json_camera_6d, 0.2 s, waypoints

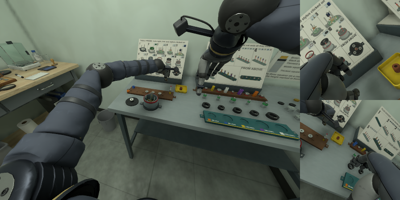R 179 -60 363, 0 78 62, 37 -58 72, 96, tips 15 -12 123, 21 106 124, 4 106 125, -13 107 122, -28 104 102. L 133 -168 760, 19 54 82, -39 81 -44, 19, tips 15 -24 124, 15 -71 125, 7 -44 74, -9 -40 66, -21 -39 60. Camera 449, 0 -78 -62
{"right": {"position": [0.179, -0.060, 0.363], "rotation": [-0.927, -0.232, 0.294, 0.374, -0.580, 0.723], "gripper": 0.096, "thumb": [0.015, -0.012, 0.123], "index": [0.021, 0.106, 0.124], "middle": [0.004, 0.106, 0.125], "ring": [-0.013, 0.107, 0.122], "little": [-0.028, 0.104, 0.102]}, "left": {"position": [0.133, -0.168, 0.760], "rotation": [0.899, 0.240, -0.366, -0.394, 0.808, -0.439], "gripper": 0.019, "thumb": [0.015, -0.024, 0.124], "index": [0.015, -0.071, 0.125], "middle": [0.007, -0.044, 0.074], "ring": [-0.009, -0.040, 0.066], "little": [-0.021, -0.039, 0.060]}}

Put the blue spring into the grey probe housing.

{"right": {"position": [0.179, -0.060, 0.363], "rotation": [-0.927, -0.232, 0.294, 0.375, -0.580, 0.723], "gripper": 0.096, "thumb": [0.015, -0.012, 0.123], "index": [0.021, 0.106, 0.124], "middle": [0.004, 0.106, 0.125], "ring": [-0.013, 0.107, 0.122], "little": [-0.028, 0.104, 0.102]}, "left": {"position": [0.081, -0.170, 0.762], "rotation": [0.925, 0.197, -0.326, -0.347, 0.787, -0.510], "gripper": 0.019, "thumb": [0.015, -0.024, 0.124], "index": [0.015, -0.070, 0.125], "middle": [0.007, -0.044, 0.074], "ring": [-0.009, -0.040, 0.065], "little": [-0.021, -0.039, 0.059]}}
